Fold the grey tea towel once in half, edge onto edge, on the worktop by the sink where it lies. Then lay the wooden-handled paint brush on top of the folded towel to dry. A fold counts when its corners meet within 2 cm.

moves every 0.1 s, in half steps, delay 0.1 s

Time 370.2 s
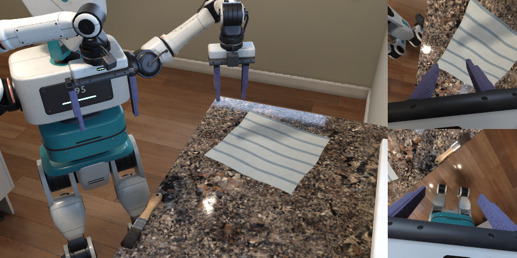C537 R440659471500600500408500461128e366607476 L522682527500600499600500500066e517637598

L517524539503536499500e489520532
L518524537502536501485e481508535
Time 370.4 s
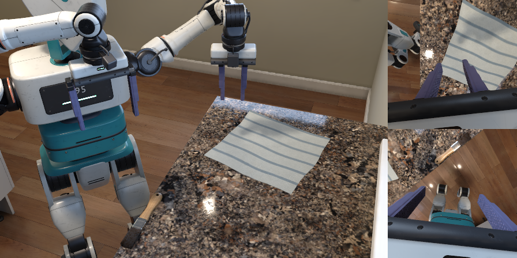C537 R440659471500600500408500461128e366607476 L524685531500600500599500486050e516640601

L520526538500536500500e476502537
L517526539501536498489e471496537
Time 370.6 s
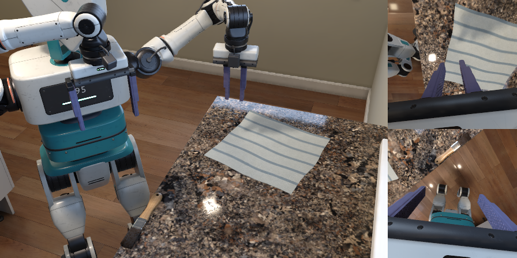C537 R440659471500600500408500461128e366607476 L526688535499600500596501473035e514642605

L517526539501536498500e471496533
L518526537501536498500
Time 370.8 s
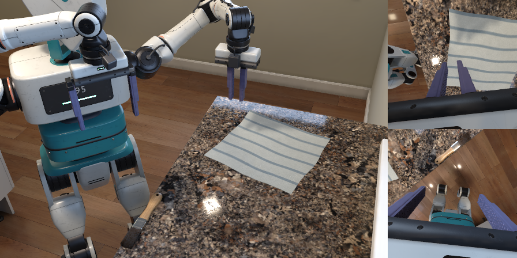C537 R440659471500600500408500461128e366607476 L527691539500600500592500460024e511642609

L518528537500536500500
L516528536500536500500
